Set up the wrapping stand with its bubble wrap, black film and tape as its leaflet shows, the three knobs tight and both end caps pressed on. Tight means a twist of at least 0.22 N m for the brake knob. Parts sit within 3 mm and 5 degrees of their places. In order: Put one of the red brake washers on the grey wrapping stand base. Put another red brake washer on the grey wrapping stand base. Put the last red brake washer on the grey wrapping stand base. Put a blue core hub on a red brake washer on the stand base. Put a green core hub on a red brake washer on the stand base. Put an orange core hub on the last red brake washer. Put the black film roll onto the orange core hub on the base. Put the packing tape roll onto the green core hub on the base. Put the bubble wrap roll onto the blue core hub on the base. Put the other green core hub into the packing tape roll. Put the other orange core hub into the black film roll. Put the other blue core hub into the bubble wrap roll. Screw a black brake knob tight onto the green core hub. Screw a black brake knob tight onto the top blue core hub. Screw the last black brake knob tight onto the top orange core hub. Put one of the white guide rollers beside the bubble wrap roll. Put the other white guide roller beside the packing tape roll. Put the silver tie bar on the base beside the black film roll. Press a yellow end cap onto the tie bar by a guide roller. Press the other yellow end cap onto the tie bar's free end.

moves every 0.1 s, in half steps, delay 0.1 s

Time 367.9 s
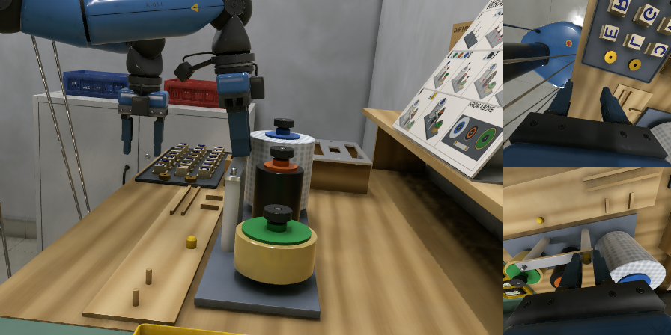C514 R498544446517599499507500600030e413490422 L446559495499600501600501504052e383487543

hold
hold
hold
R496496500
R489490500
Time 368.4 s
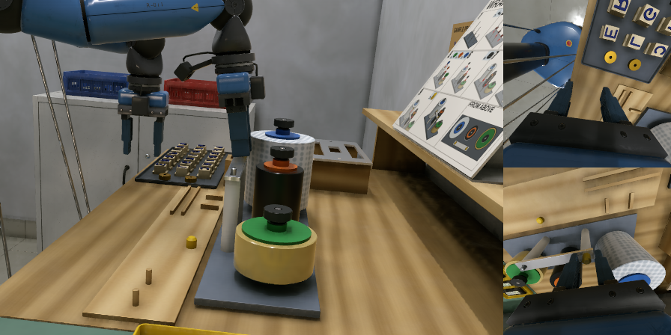C514 R498544446517599499507500600030e412490422 L446559495499600501600501504052e383487543

R479484498
R470480498
R460482496
R454488491
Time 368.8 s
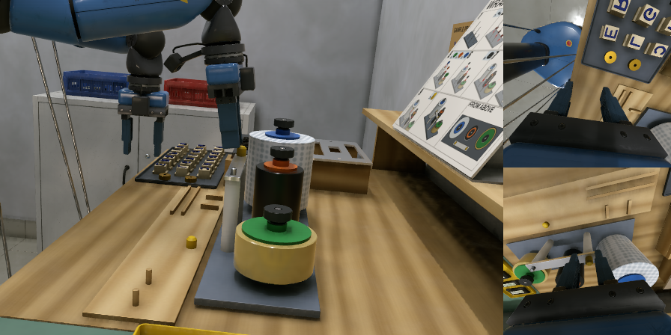C514 R492540445517599499507500600030e407491420 L446559495499600501600501504052e383487543

R456502477
R463516465
R471522455
R481526448
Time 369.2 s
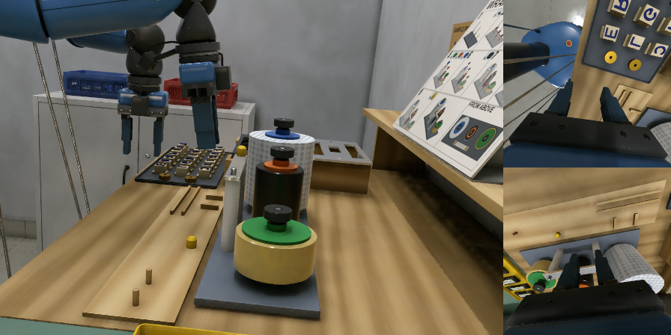C514 R483542438517599499507500600030e397492417 L446559495499600501600501504052e383487543

R486530446
R490530448498500499500
R491534450
R493536456
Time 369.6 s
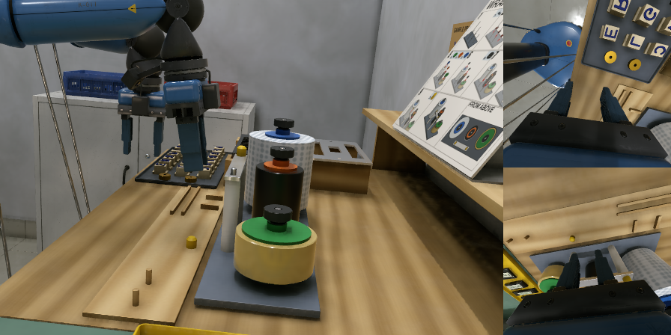C514 R481549426517599499507500600030e392491417 L446559495499600501600501504052e383487543

R498538464
R502540475
R503542482
R506540487
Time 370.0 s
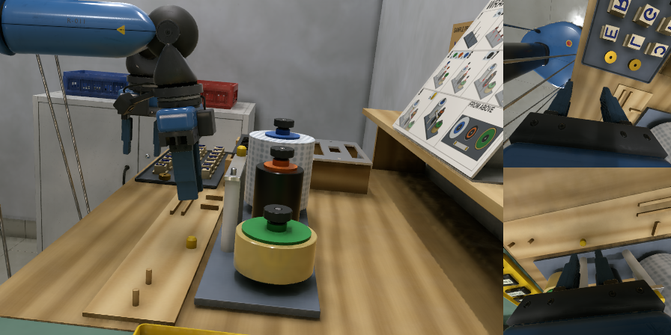C514 R481559420517599499507500600030e392491418 L446559495499600501600501504052e383487543

R506534492
R504530495
R503524497
R501520498
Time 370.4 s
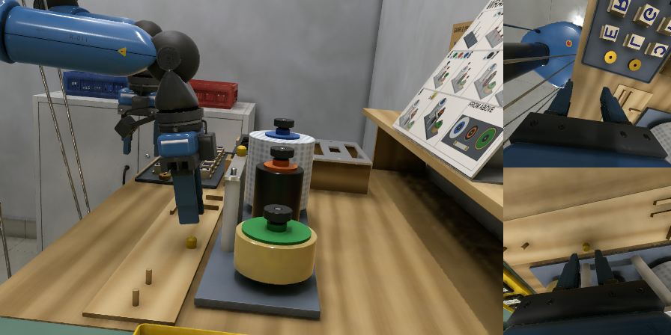C514 R482566418517599498507500600030e394491418 L446559495499600501600501504052e383487543

R501514498
R501508498
R500504500
hold
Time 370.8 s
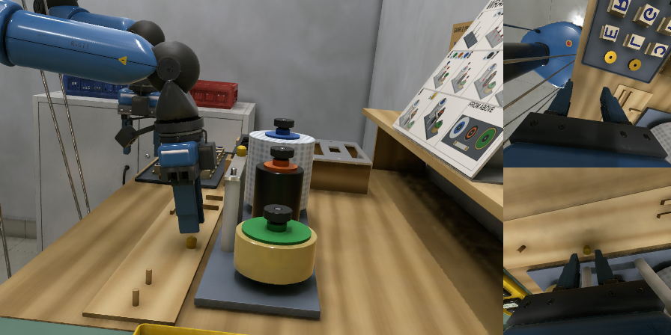C514 R482568418517599498507500600030e395491418 L446559495499600501600501504052e383487543

hold
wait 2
R500504500
R500512500
R499518502501498498500
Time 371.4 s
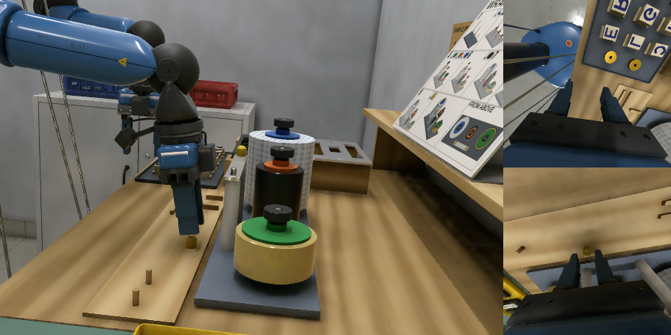C514 R482569418517599498507501600030e395491418 L446559495499600501600501504052e383487543

R499520502
R500520500
R500518500
R500512500
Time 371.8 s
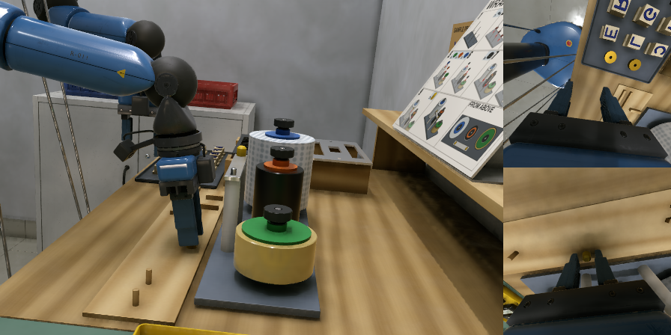C514 R482574418518598499506500600030e396491418 L446559495499600501600501504052e383487543

R500508500
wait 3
R500500500500500500470
hold
hold
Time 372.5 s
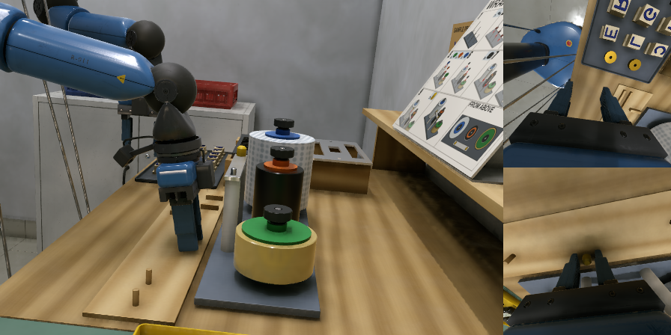C514 R482575418518598499506500600030e396492418 L446559495499600501600501504052e383487543

hold
hold
hold
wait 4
R500492500
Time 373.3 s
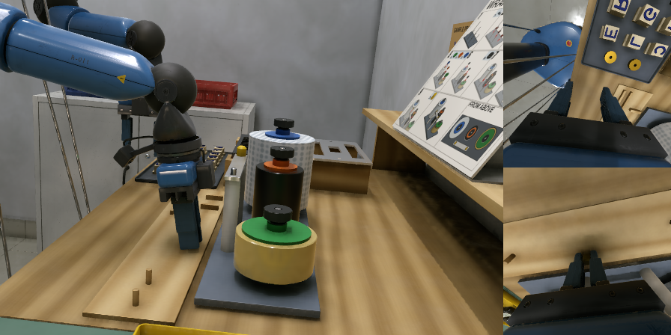C514 R482575418518598499506500600015e396492418 L446559495499600501600501504052e383487543

R500486500
R500476500
R500468500
R497462501
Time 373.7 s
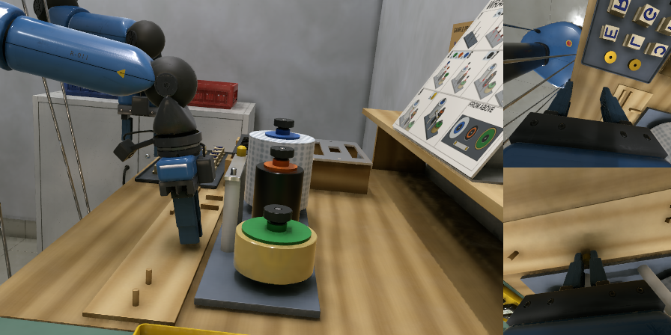C514 R482571418518598499506500600015e394491418 L446559495499600501600501504052e383487543

R496456500
R496450498
R499444497
R502442496
